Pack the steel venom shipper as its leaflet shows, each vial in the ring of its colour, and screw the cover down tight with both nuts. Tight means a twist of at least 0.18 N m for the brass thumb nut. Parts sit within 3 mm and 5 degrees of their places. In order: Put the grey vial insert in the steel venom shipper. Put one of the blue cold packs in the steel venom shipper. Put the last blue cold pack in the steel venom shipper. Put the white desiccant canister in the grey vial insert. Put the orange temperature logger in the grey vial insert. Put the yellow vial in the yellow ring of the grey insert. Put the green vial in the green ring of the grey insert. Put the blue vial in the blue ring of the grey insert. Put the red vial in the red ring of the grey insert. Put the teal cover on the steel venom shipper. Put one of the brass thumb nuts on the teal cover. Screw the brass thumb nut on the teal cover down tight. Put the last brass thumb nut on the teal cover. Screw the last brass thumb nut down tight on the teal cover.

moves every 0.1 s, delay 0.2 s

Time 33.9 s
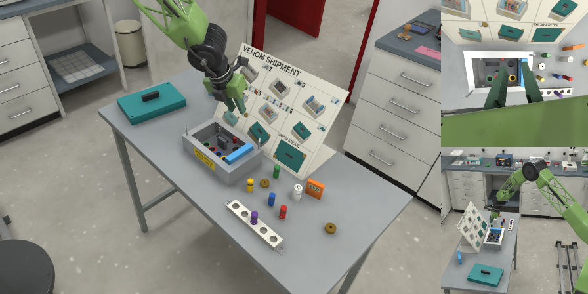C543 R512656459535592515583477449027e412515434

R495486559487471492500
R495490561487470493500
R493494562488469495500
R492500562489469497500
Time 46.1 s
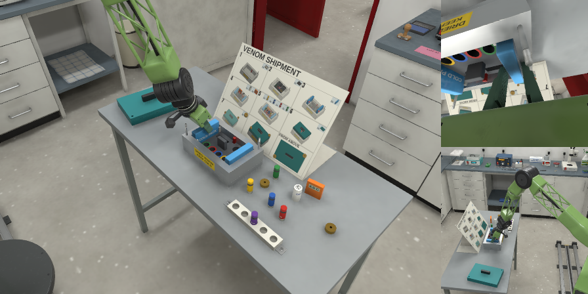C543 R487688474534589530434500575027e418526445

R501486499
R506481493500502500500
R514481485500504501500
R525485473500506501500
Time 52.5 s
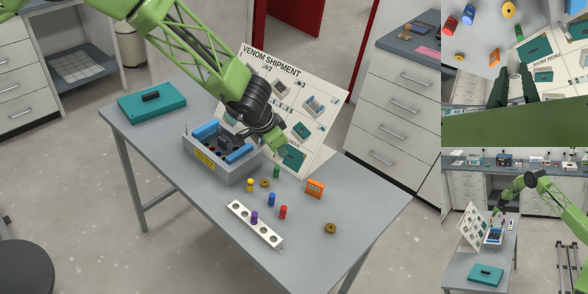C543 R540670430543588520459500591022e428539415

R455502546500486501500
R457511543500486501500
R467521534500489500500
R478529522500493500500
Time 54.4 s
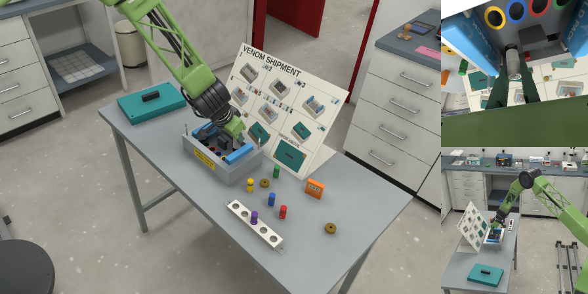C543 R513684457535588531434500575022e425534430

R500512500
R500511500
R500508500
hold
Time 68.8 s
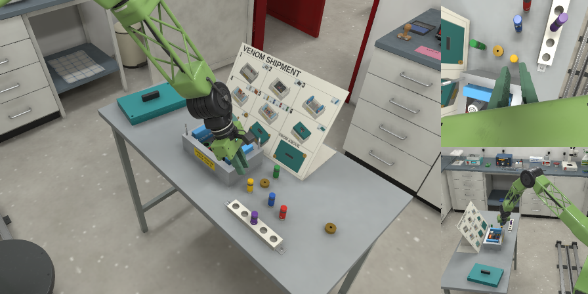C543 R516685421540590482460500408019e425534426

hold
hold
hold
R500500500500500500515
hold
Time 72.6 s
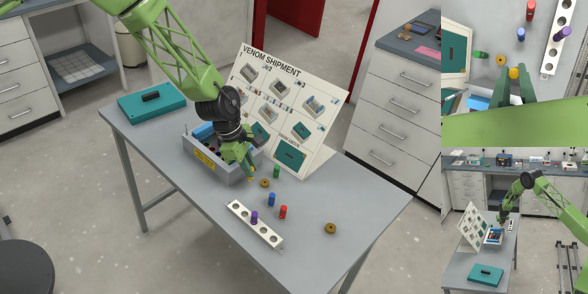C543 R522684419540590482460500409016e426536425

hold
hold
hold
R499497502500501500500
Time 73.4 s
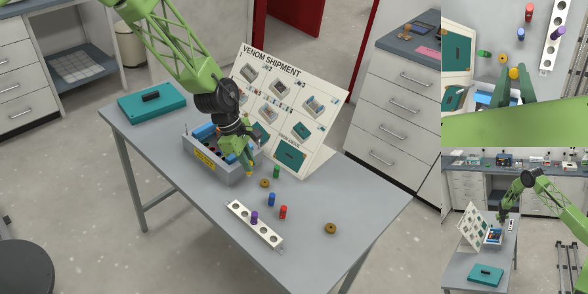C543 R521680420540590481456500410016e424533426

R466491541500521501500
R470506536500519501500
R477518528499515501500
R487525516500509501500
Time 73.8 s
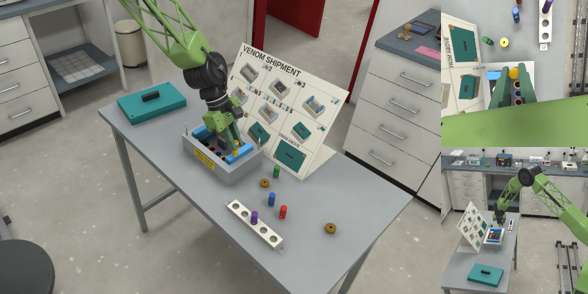C543 R509673434534590472436501423016e418525439

R495525506500503500500
R499517500
R500509500
R500502500
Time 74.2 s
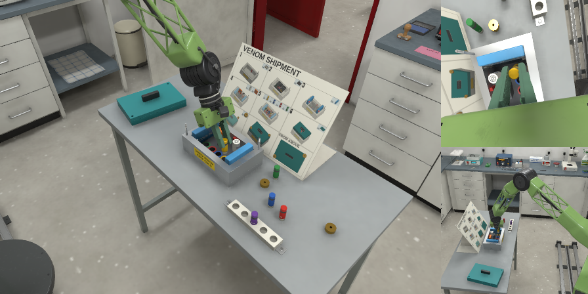C543 R503683442529590467425500434016e420531448

hold
hold
hold
hold
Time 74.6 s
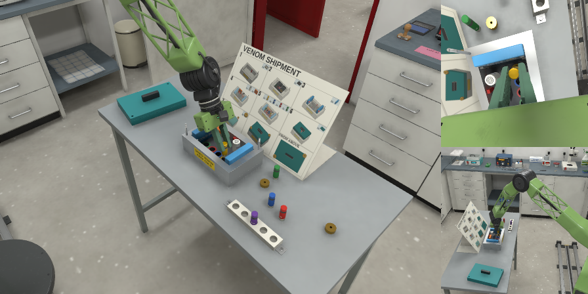C543 R503684442530590467425500433016e421532448

R500501500
R500502500
R500505500
R500508500500501500500
R500510500
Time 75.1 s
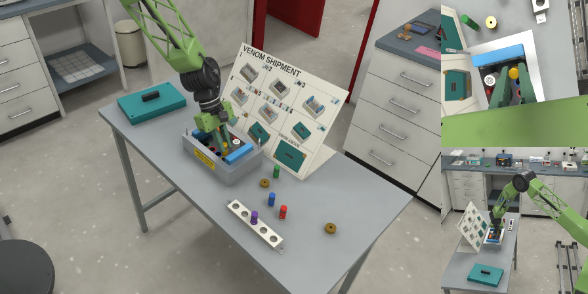C543 R503685442530590467425500433016e421533448

R500511500
R500512500
R500512500
R500508500
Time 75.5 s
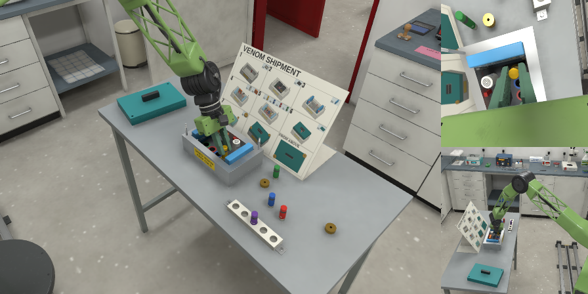C543 R503688442529590467425500434016e422535448

hold
hold
R500500500500500500514
R500500500500500501506
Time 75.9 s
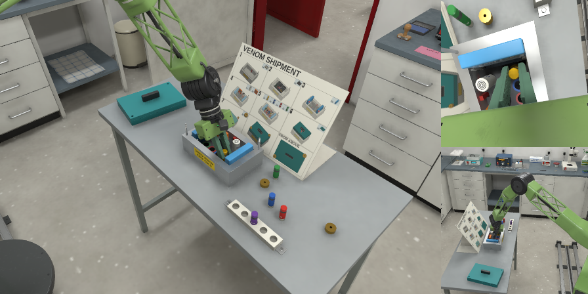C543 R503692442529590467425500434016e424538449

hold
R500501500500500500500
R500500500
R500499500
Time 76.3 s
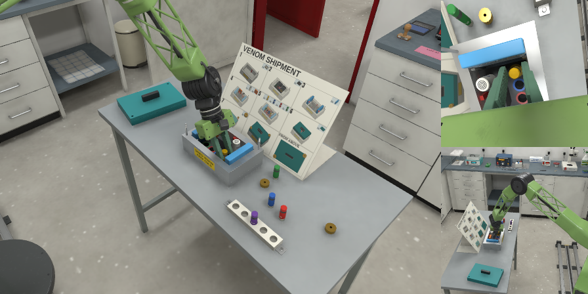C543 R503692442529590467425500434023e424538449

R500497500
R500492500
R500486500
R500478500
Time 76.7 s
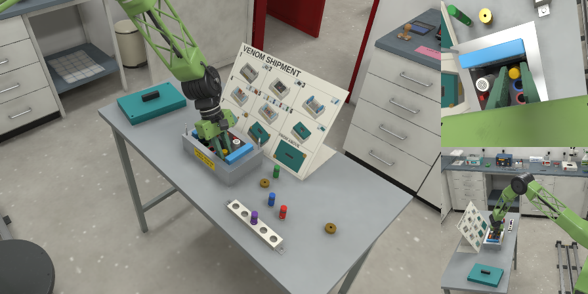C543 R503691442529590467425500434023e423537448

R502473500501499500500
R509469500505495499500
R517467499508490497500
R522474498509487497500
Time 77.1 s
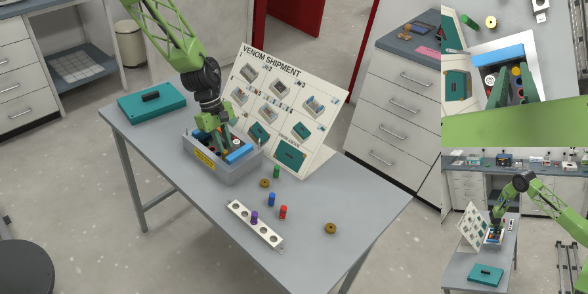C543 R503683442529590468425500434023e420531448

R526484498508486498500
R532493495504484499500
R539499491498482499500
R544509489493482500500
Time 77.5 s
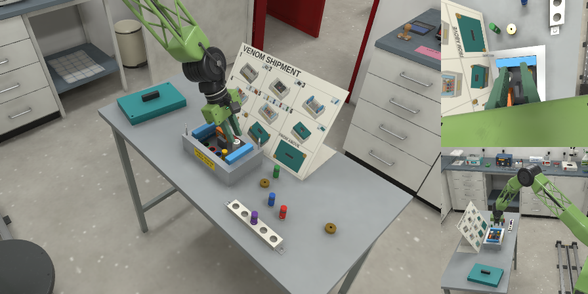C543 R512672441536592484438511423023e418524439

R545522488491484500500
R539530488491488500500
R527530490
R515523494498498499500
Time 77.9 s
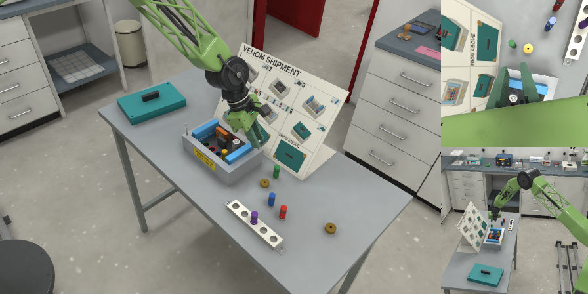C543 R530675437540591487459505409023e425535435

R507513497
hold
hold
R500500500
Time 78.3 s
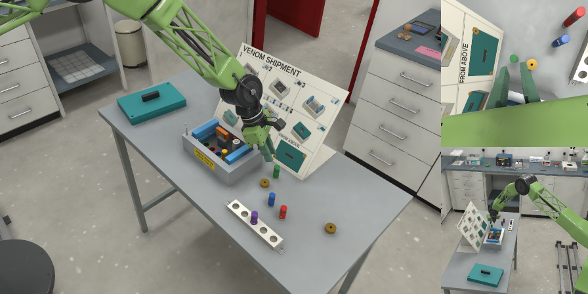C543 R538685434541590485464500407023e430547433

hold
hold
hold
R501501500500500500511
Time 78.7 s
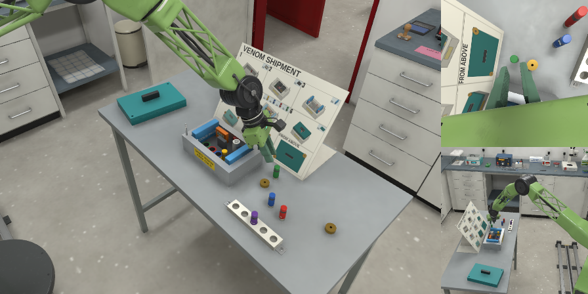C543 R538686434541590485464500407023e431547434

R502504500
R504510498
R507517497
R510521496
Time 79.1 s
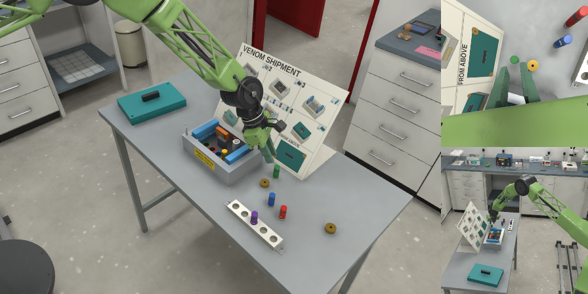C543 R538687434541590485464500407023e431548434

R510521496
R508517497
R506514498
R504507499
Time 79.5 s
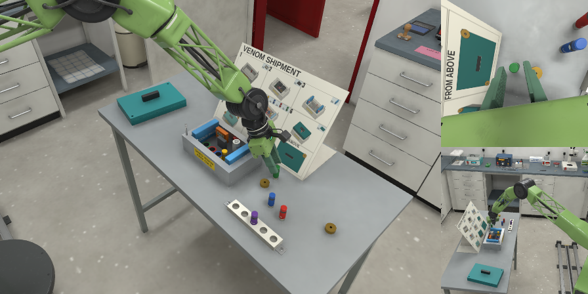C543 R542695432541590485464500407034e434556433

R502504499
hold
hold
hold
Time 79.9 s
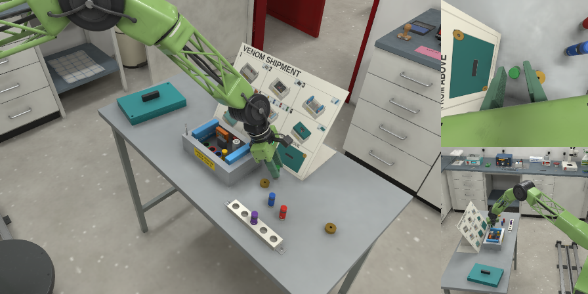C543 R544698432541590485464500407034e436561432

R500499500500500500466
R500500500
hold
hold
hold
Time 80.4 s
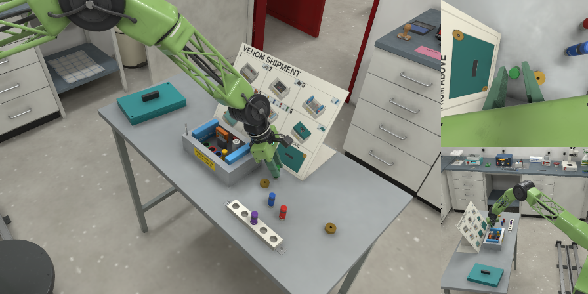C543 R544698432541590485464500407023e436560432

hold
hold
R500498500
R500494500
R500486500
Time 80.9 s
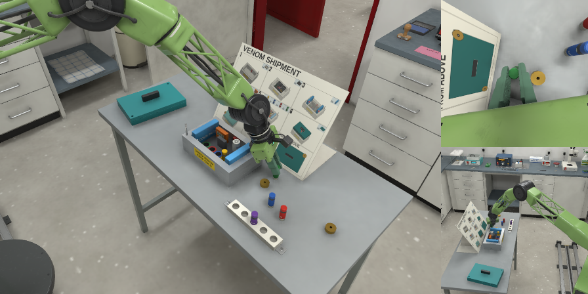C543 R544698432541590485464500407016e436560432

R499478500
R498470501
R497467501500501500500
R496474502
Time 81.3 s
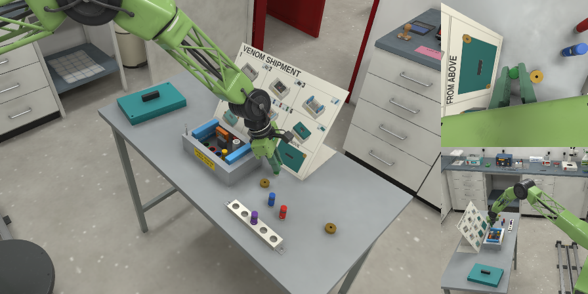C543 R544693432541590485465500407016e434556432

R496486502500501500500
R498495501
hold
hold
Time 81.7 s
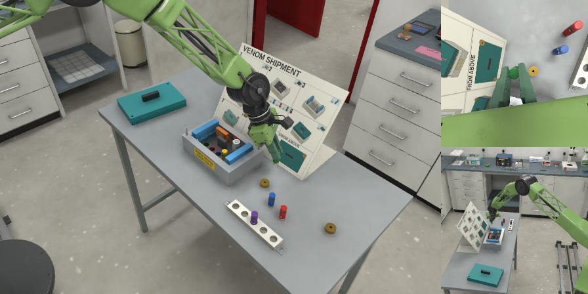C543 R542682433541590484463500407016e431547433

hold
R497497502500501500500
R493493504500502500500
R480484510499505500500
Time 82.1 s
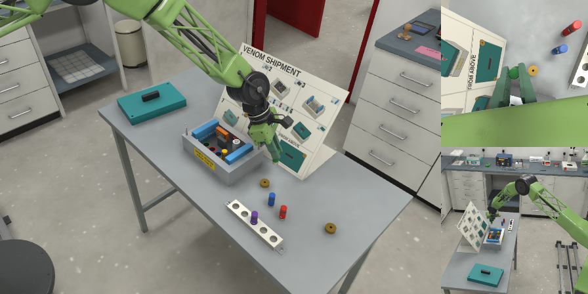C543 R542681433541590484463500407016e431547433

R466477517500509500500
R453477523500512500500
R446482525500514501500
R443490527499514501500
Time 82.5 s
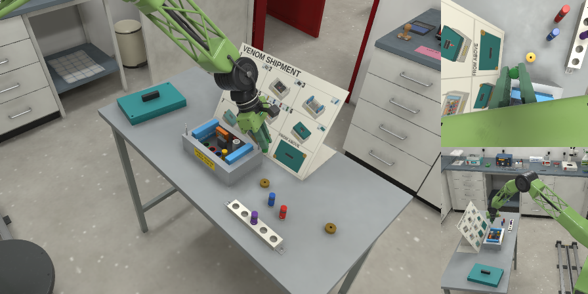C543 R531674438540590480454501411016e426539437

R442494528499514501500
R443501528500515501500
R444507527500515501500
R452516523500513501500
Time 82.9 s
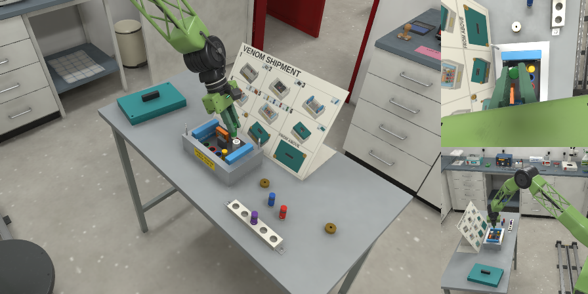C543 R507670450535590472437501422016e416524448

R462523518500510501500
R479528509
R492526504
R498518500
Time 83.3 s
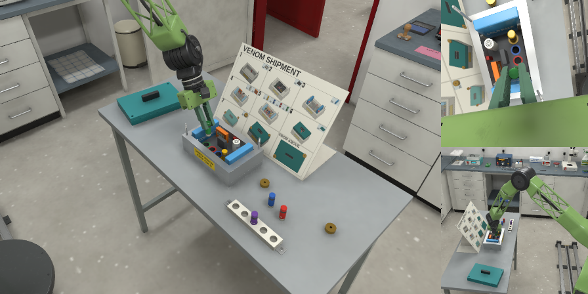C543 R489679459529590467425500434016e412524460

R500509500
R500502500
hold
hold
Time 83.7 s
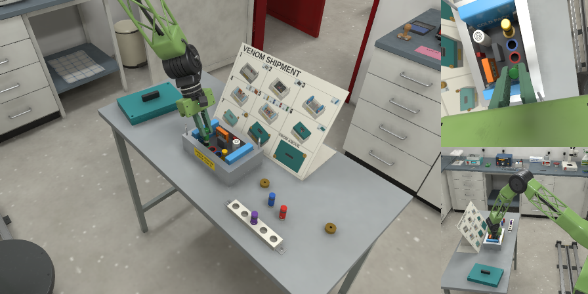C543 R488684459529590467425500434016e414527461

hold
R500500500
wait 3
R500501500
R500502500
R500505500500501500500
R499508500
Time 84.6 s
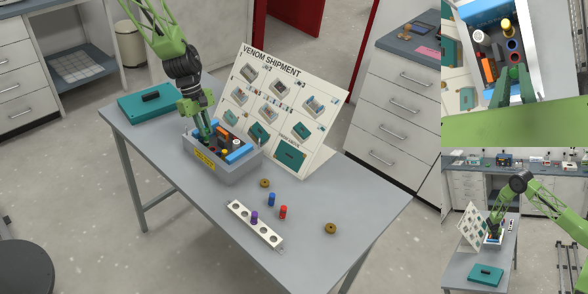C543 R488684459529590467425500434016e414528461

R499511500
R500512500
R500512500
R500511500
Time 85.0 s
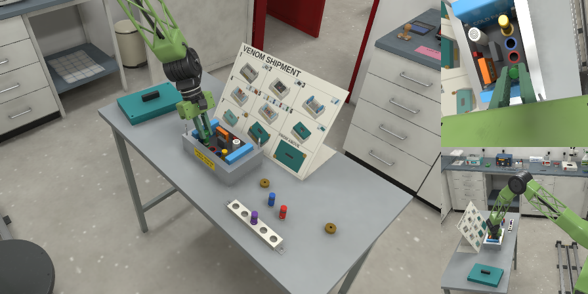C543 R488687459529590467424500434016e415530462

R500506500
R500503500
hold
hold
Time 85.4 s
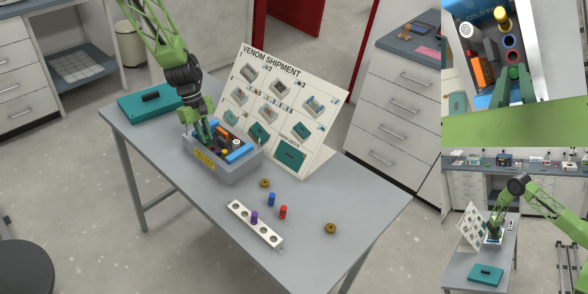C543 R488691459529590467425500434016e417533462

R500501500500500500514
R500501500500500500506
hold
hold
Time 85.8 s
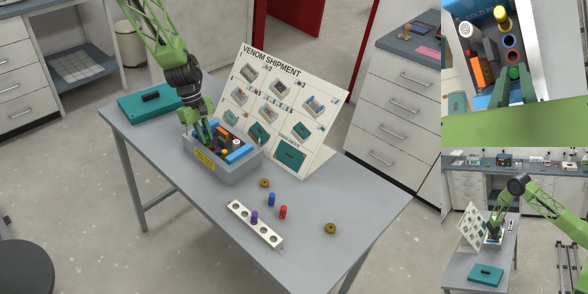C543 R488692459529590467425500434023e417533462

R500499500
hold
R500497500
R500492500
R500485499
R502479498501499500500
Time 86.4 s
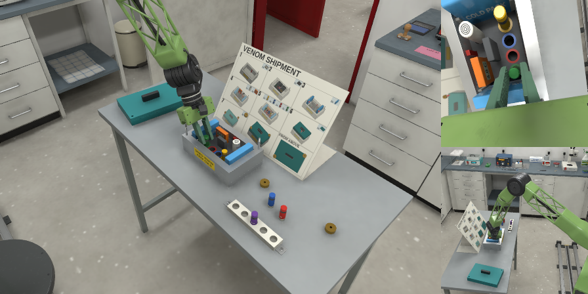C543 R488691459529590467425500434022e417533462

R505477495502498499500
R514480484505495499500
R524484474508492498500
R532489463509490497500
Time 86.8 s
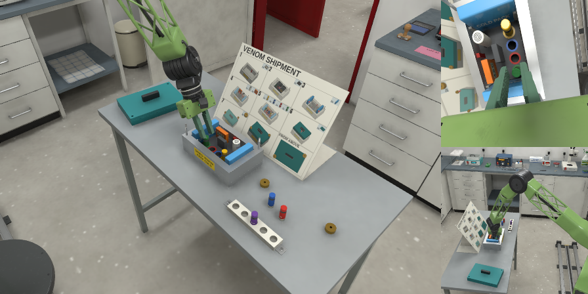C543 R489683458530590469425501433022e414527460

R536493458507489497500
R538496453504489498500
R539499451500489499500
R539503450496490500500
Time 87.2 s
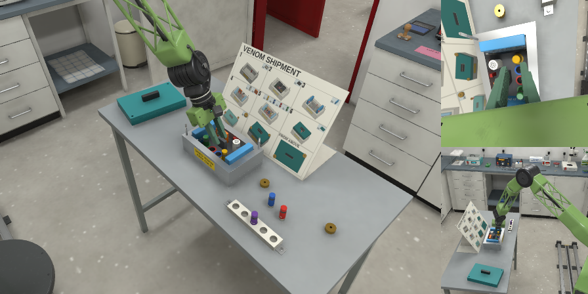C543 R501678444536592483435511425022e417523442

R539505451493491500500
R537508453492492501500
R534511457493493501500
R528513466495495500500
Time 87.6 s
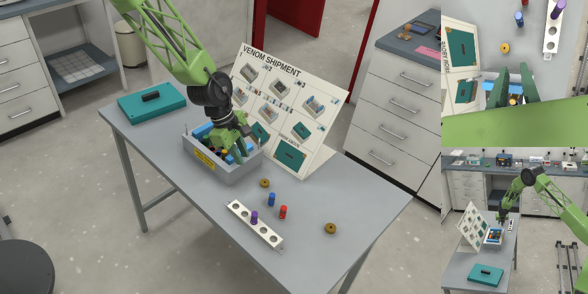C543 R518679423538591485447508415022e423530426

R520513478496497499500
R511508489
R505505497499499500500
hold
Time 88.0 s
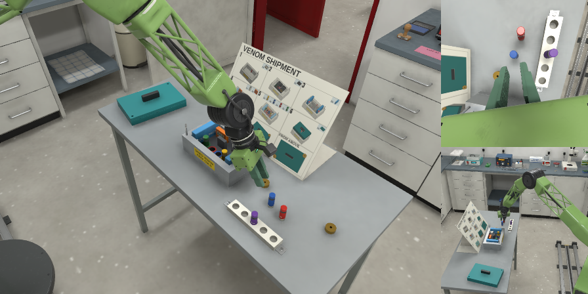C543 R530684408539590480454501411022e429540418

hold
hold
R500500500
hold
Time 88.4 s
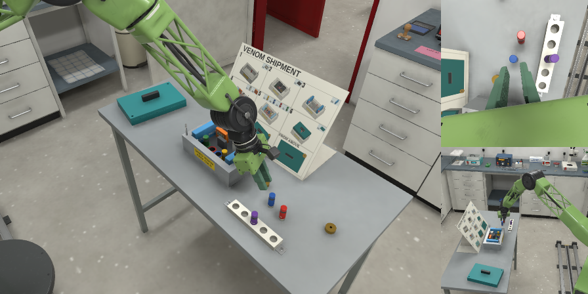C543 R531685407539590480455500411022e429542418

hold
R501502500500500500511
R502504499
R505511498
R508517497
R510521496
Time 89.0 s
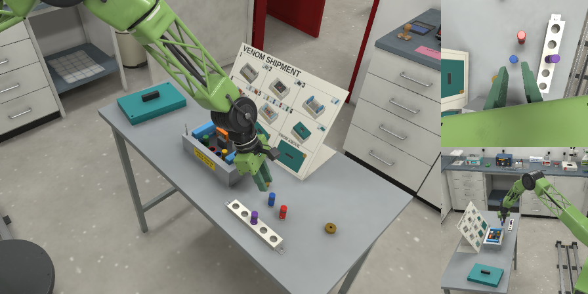C543 R532687407539590480455500411033e430544417

R509521495
R508517496
R506515497
R504508498
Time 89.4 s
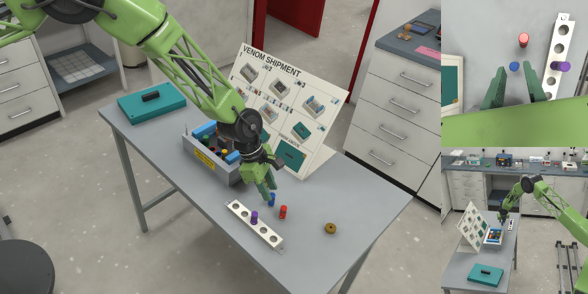C543 R535695405539590480455500411033e434553416

R502504499
hold
hold
hold
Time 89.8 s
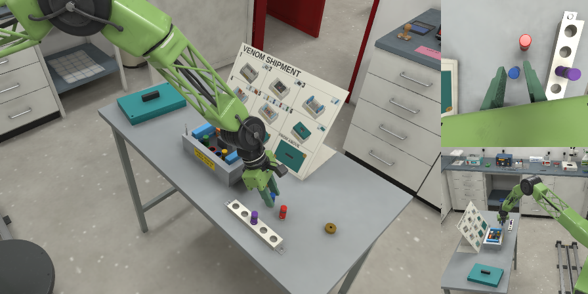C543 R537698405539590480455500411033e435555416

R500500500500500500466
hold
hold
hold
hold
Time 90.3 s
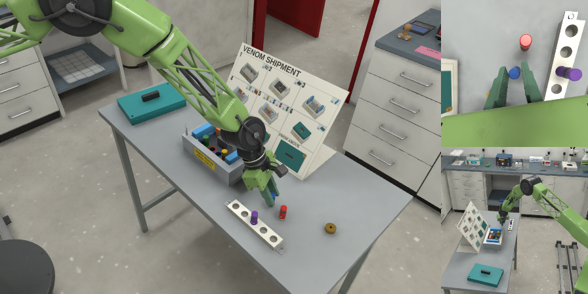C543 R537698405539590480455500411020e435556416

hold
R500499500
R500497500
R500494500
R500486500
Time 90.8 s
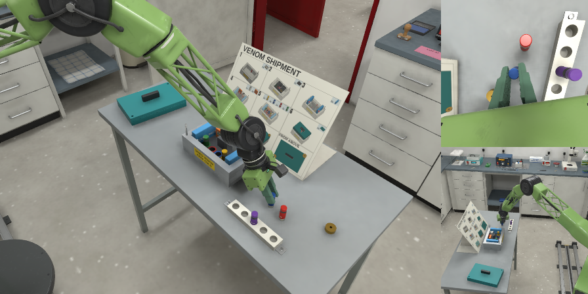C543 R537698405539590480455500411016e435555416

R499478501
R494469505500501500500
R491466509500502500500
R491473510500503500500
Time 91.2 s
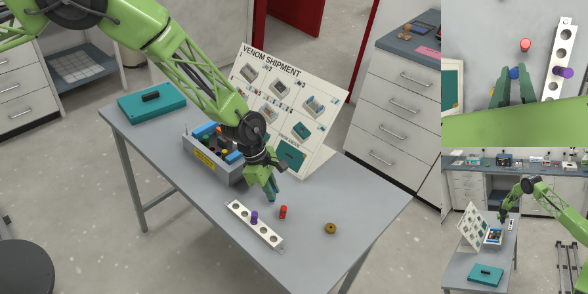C543 R537693405539590480455500411016e433551416

R494486508
R497496505
R499498502
hold
